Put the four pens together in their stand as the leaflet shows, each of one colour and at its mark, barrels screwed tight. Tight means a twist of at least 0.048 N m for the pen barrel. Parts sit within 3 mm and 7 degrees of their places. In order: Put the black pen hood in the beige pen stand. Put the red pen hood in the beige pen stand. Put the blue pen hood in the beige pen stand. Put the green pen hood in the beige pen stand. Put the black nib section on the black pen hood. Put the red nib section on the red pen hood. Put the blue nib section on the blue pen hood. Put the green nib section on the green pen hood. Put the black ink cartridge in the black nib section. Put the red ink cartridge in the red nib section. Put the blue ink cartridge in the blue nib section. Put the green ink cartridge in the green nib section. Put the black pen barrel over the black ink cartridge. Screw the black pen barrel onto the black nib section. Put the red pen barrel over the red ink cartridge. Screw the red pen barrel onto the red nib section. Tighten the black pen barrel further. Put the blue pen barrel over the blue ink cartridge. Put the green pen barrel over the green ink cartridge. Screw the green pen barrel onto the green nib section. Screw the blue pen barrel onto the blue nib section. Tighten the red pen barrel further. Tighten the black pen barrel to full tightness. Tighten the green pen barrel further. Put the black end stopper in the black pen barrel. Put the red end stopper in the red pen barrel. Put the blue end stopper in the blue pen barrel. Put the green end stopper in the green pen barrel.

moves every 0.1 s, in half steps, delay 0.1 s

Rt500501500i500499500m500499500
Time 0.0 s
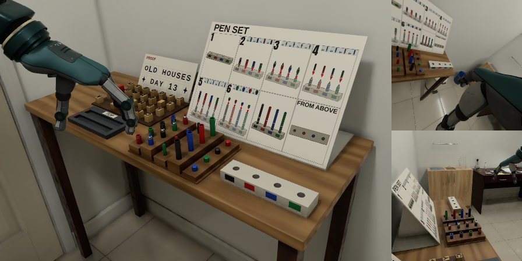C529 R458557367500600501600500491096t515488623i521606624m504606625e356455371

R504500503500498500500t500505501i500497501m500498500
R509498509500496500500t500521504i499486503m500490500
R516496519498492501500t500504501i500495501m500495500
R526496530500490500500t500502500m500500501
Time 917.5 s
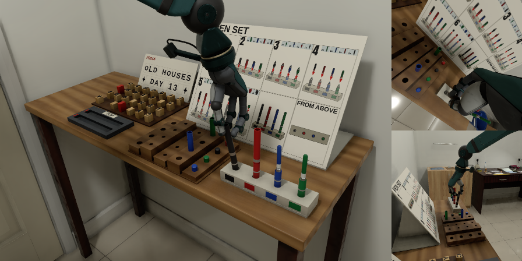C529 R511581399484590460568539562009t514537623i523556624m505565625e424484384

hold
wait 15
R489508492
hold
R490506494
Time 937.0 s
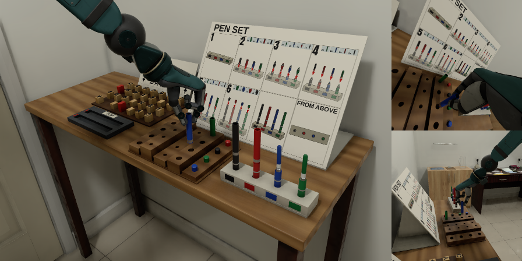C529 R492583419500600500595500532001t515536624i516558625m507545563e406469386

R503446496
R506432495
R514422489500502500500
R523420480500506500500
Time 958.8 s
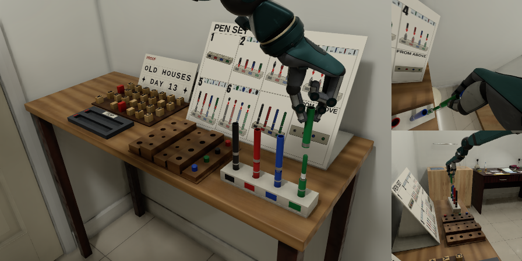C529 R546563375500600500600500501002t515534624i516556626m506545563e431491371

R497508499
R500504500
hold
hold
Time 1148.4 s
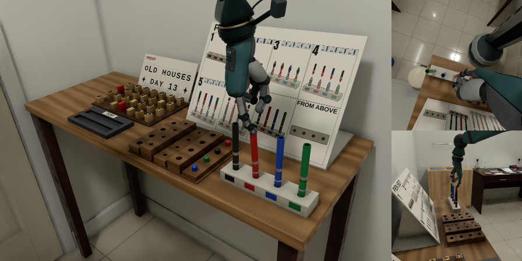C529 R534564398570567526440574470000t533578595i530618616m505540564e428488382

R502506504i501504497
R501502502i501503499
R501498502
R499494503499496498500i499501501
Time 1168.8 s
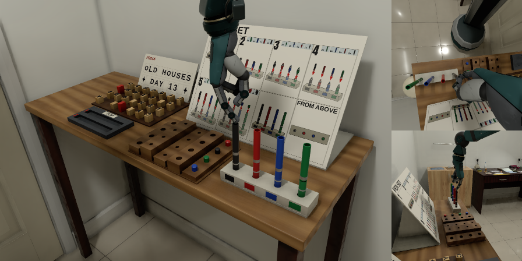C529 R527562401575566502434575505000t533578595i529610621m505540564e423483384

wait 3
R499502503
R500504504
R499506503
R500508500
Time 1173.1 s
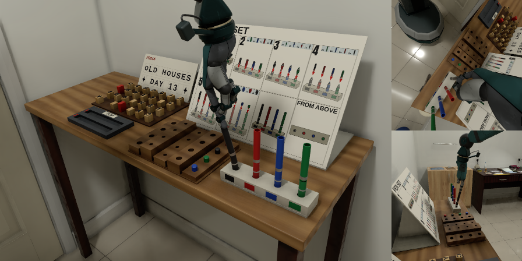C529 R518566388550573453469566569000t533578595i527614621m505540564e421480381

R485526465510552502500i510513490
R484526468510552502500i510510492
R484526468510552502500i510512490
R482528469511554504500i509508492
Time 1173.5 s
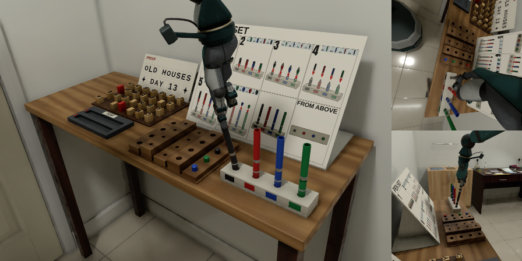C529 R514567385529577444498559580000t533578595i529615620m505540564e421480380

R483528470509550505500i509512489
R489526472504532505500i508510490
Ri508511491
R499522476i507508494
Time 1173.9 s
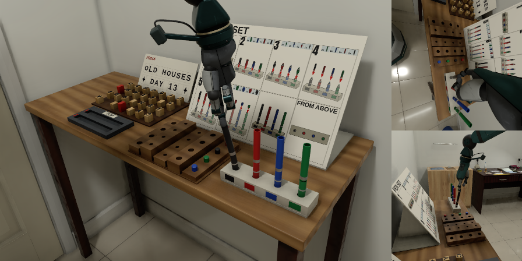C529 R511568384514581442518555582000t533578595i531617615m505540564e420479379

Ri507507496
Ri506505498
R498520477499500503500i506505499
R490522476502518504500i506505499
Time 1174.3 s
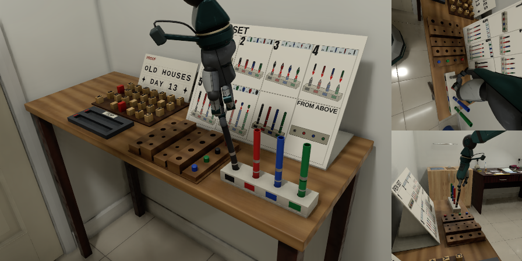C529 R511568384514581443518555582000t533578595i531617615m505540564e420479379

R483524475507540505500i506505499
R479526475510550506500i505504499
R479526475510552506500
R478528477510554506500i505505499
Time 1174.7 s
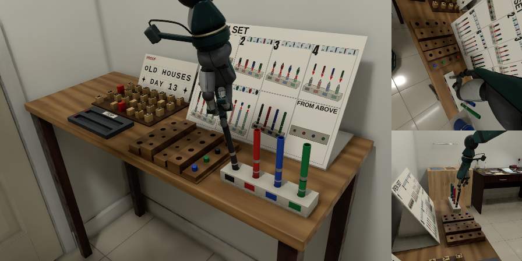C529 R508568384498584446541550576000t533578595i530615618m505540564e419478379

R478528482510554506500i504504499
R477528485510552506500
R478528486510554506500i504503499
R479528488511554508500i503502499
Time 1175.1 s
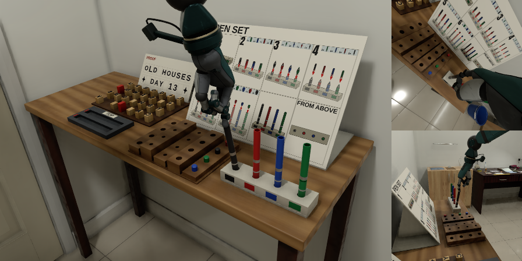C529 R503569386479589459568543559000t533578595i531616618m505540564e417476378

R480528492512554510500i503500500
R480526496512554510500i501497501
R482524500512554510500i500499501
R485524501511554513500i500498501
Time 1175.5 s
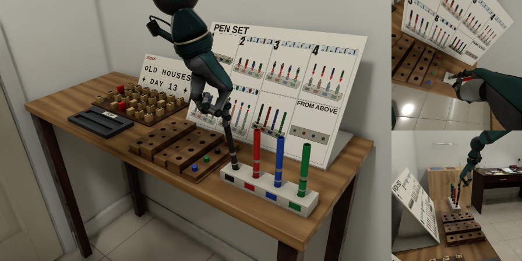C529 R498571389466592482588538530000t533578595i533615619m505540564e413473377

R487522504511554513500i499497502
R486522509512554512500i498496502
R486522513512556512500i496496503
R490522516512556512500i495495503
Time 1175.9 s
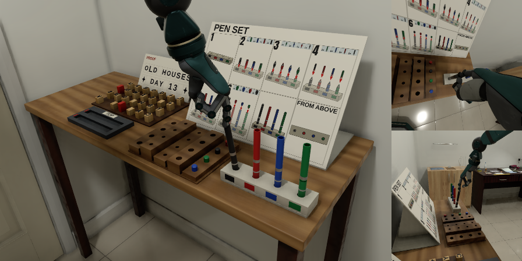C529 R496571393462593502593538503000t533578595i534613620m505540564e412472377

R491522518512556512500i494495503
R493520521513556514500i493495502
R493520523513556514500
R496520524513556514500i495497501
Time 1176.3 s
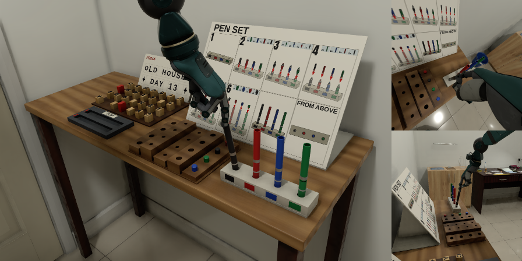C529 R496571399467591526587540472000t533578595i533610622m505540564e410471378

R496518524511552514500i494498501
R495518518507534514500i494498501
R495520512
R493520508501506511500i493498501
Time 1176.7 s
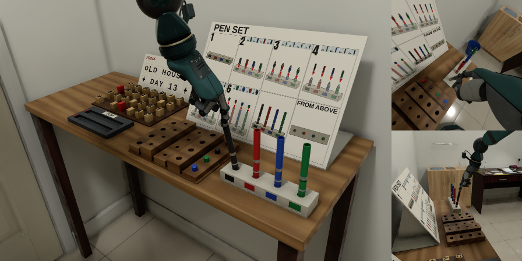C529 R497571402475587542575545452000t533578595i532609622m505540564e410470379

Ri493499500
R493520508i492499500
R494520510501504511500
R496518515503522512500i491499501
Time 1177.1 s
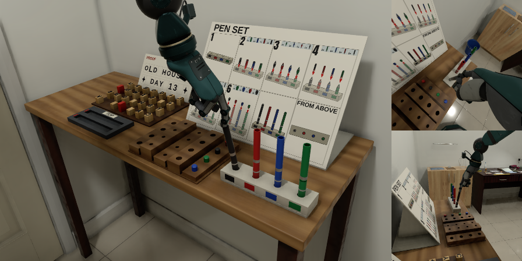C529 R497571402475587542575545451000t533578595i531608621m505540564e410470379

R501516524511542513500i491501500
R504516527512554512500i491501500
R506516526512556512500
R506514526513556514500i491501500
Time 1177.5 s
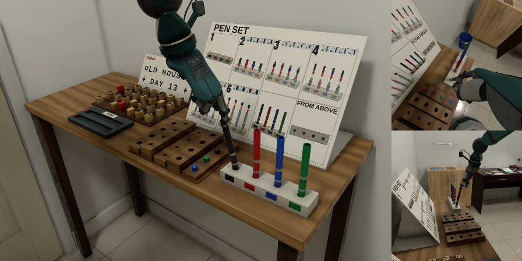C529 R499570405487583554559550436000t533578595i529607622m505540564e410471380

R506514526513556514500
R508512525512558512500i491504499
R508512525512558512500
R511512523512558512500
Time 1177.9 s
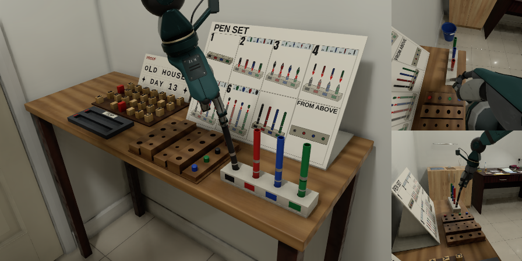C529 R504569409510577563526559424000t533578595i527604623m505540564e411471381

R512514521513556509500i493507498
R511514519513556509500
R512514516513558509500i495512496
R514514515513558509500i495513495
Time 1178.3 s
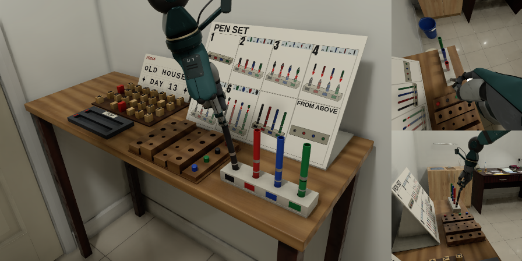C529 R509568409532572562495567426000t533578595i526602624m505540564e412473382

R513514514512556507500i496514494
R512514512512556507500i496515494
R513512509512558507500i497516494
R514512506512558505500
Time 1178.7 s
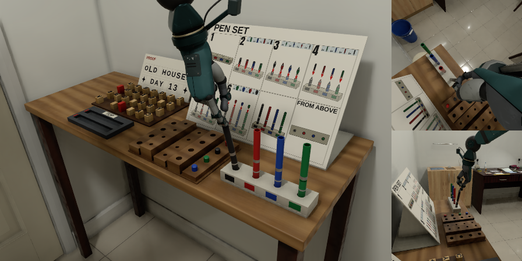C529 R513567408549568554470571437000t533578595i526602624m505540564e414474383

R513514500512558505500i498518493
R512516497513556505500i498519492
R512514497511552504500i499520492
R507516501508536503500i500521491
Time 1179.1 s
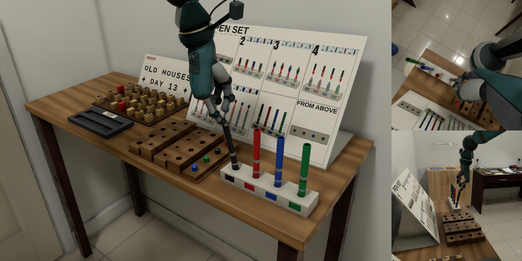C529 R517566406567566535446575461000t533578595i525603624m505540564e416476383

Ri500522491
Ri501522490
Ri501522489
Ri502522488
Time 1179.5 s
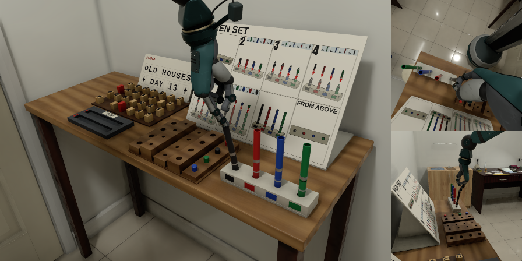C529 R518566405568566531443575466000t533578595i525605625m505540564e417477384

Ri503523487
R498518505i503523487
R504516505i504523486
R513512505i504523486
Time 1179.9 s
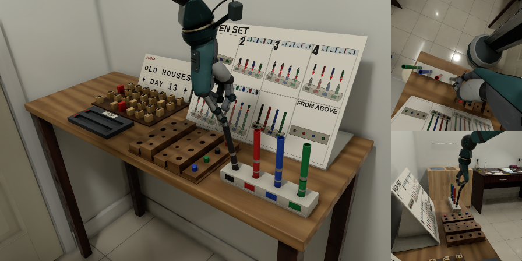C529 R518566406569566531443575466000t533578595i527606624m505540564e417477384

R518510505i504522485
R521510506
R522510505
R521510506i503510493
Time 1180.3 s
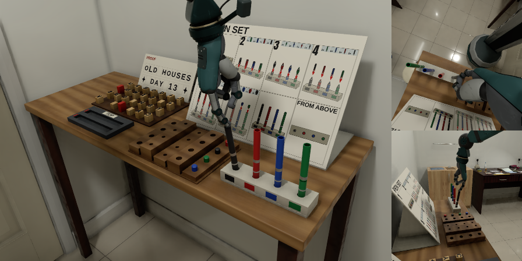C529 R522565406568567531442574466000t533578595i528616617m505540564e419479384

R514512502i504509495
R505512502501500497500i504507497
Ri504506498
R502512504
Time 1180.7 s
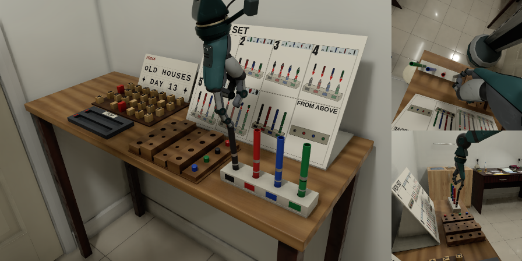C529 R524564406568567531442574466000t533578595i529618615m505540564e421481385

R503512501i502501499
R503510501i502502499
R503506501i501505499
R502502504i501506499
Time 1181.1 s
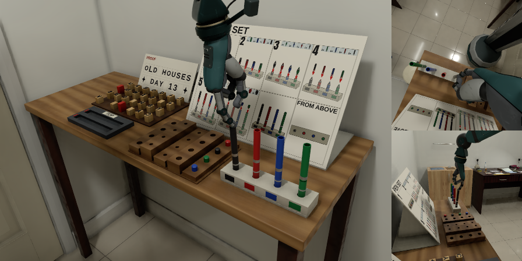C529 R524564406568567531442574466000t533578595i531616617m505540564e421481384

R502498504i500505499
R500494504501496497500i499502499
R495492507496480495500
R487490511493456495500i499498501
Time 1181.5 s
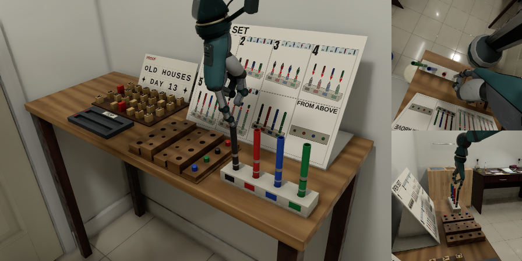C529 R524563407568566532444575465000t533578595i531619617m505540564e421480384

R475496512486430494500i498494503
R469500513480408492500i498492504
R467506505477400493500i499493503
R471504496476400492500
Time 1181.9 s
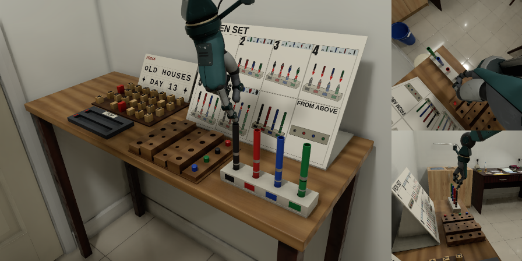C529 R518563410547568556475571434000t533578595i529612620m505540564e417477383

R480506485476402492500
R488508475474402493500
R496510464473404495500
R505508455473406495500
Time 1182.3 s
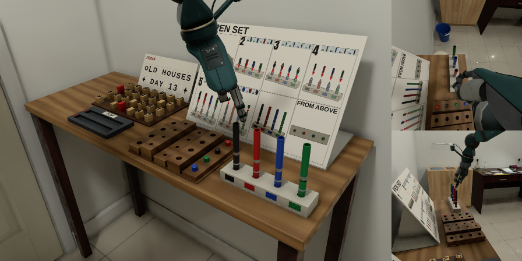C529 R513565406507578562531558424000t533578595i529610621m505540564e415475381

R512506447473408495500
R519504442472406493500
R525506437472406493500
R530504434473408495500
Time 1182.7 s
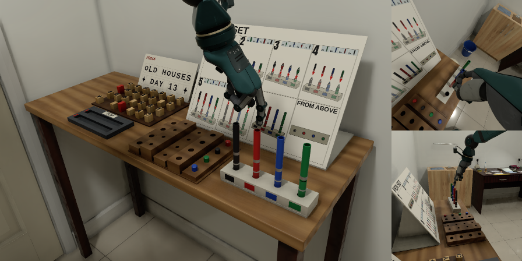C529 R515566393472589535580542457000t533578595i529610621m505540564e421479376

R535502434471406496500
R538498432471406496500
R545496436471404496500
R550494438470404497500
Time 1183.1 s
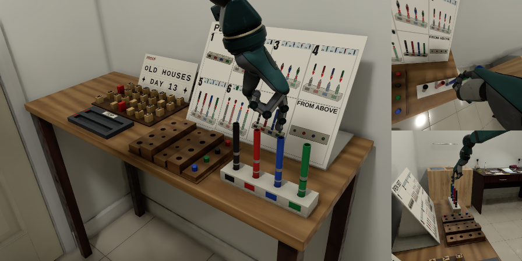C529 R522566379464593499593536503000t533578595i529610621m505540564e426485373

R553496445470402497500
R556496451470400497500
R558494459468398498500
R556494468468398498500
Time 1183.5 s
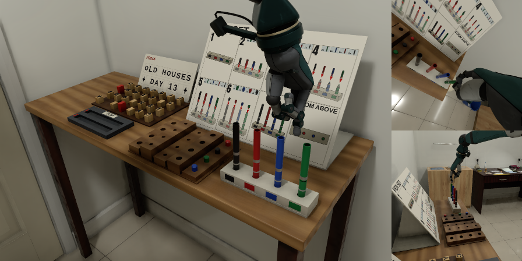C529 R534565367482589458572541556000t533578595i529610621m505540564e435497371

R552492479468398498500
R548490490467396496500
R540490500467394496500
R534492510465394497500
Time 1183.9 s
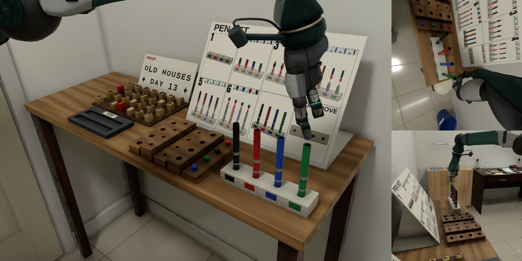C529 R547563363529575440513559580000t533578595i529610621m505540564e443513371

R528494517465392497500
R526496525465394497500
R518494531465394497500
R511494532465398497500
